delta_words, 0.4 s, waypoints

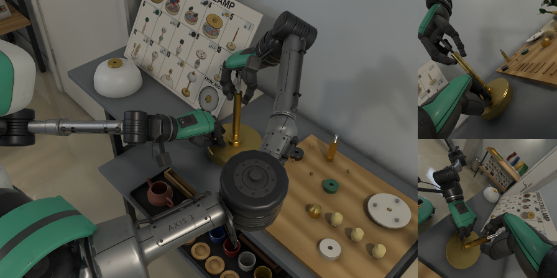R 72 610 747, 2 100 0, -77 1 64, 18, tips 14 31 125, 24 64 126, 6 63 125, -10 40 61, -22 40 56. L 30 748 727, 47 86 19, -79 51 -33, 0, tips 10 -52 119, 16 -57 127, 6 -44 69, -10 -42 61, -21 -40 56. Base. Camera 770, 1 71 71, 100 -1 0

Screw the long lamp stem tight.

R right 2 down 3 away 3 tipnear 1 ccw 21 tipleft 1 close 1t500500500i500499500m500501500r500499503l500500503 L down 21 away 5 tipnear 1 tipleft 2 open 1t506505503i503515496m500500500r500500499l500500500 B500500500
